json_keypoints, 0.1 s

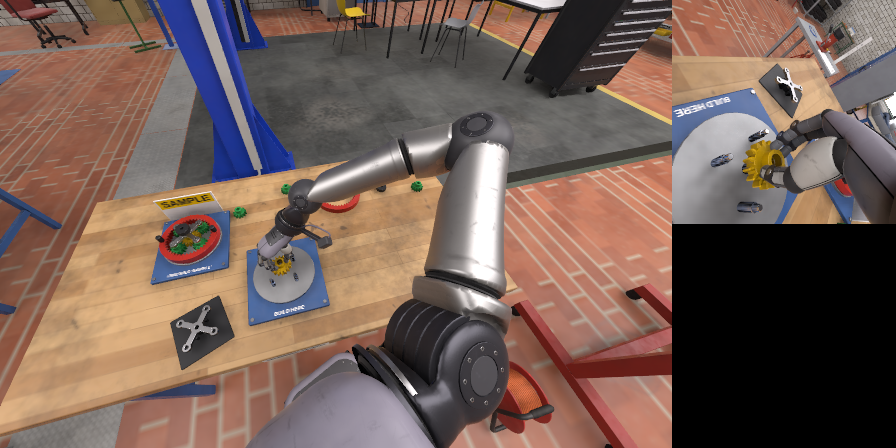R 396 -73 82, 1 0 -100, 10 100 1, 17, tips 13 23 105, 20 52 105, 5 54 106, -8 34 52. Base. Head -35 54. Camera 111 -44 591, 48 -34 -81, -57 -82 0
{"arm": {"points": [394.0, -73.6, 202.2, 393.9, -91.8, 82.1, 397.6, -54.5, 82.3], "thumb": [12.8, 22.8, 104.9], "index": [19.6, 51.9, 105.2], "middle": [5.2, 53.9, 105.6], "ring": [-8.3, 34.2, 51.6]}, "base": [0.0, 0.0, 0.000], "head": [-0.611, 0.944]}

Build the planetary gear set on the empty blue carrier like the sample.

{"arm": {"points": [394.3, -74.5, 179.6, 395.1, -85.3, 59.6, 397.4, -62.9, 59.7], "thumb": [12.8, 29.0, 103.0], "index": [19.6, 48.9, 104.2], "middle": [5.2, 49.8, 103.6], "ring": [-8.3, 35.3, 49.5]}, "base": [0.0, 0.1, 0.000]}
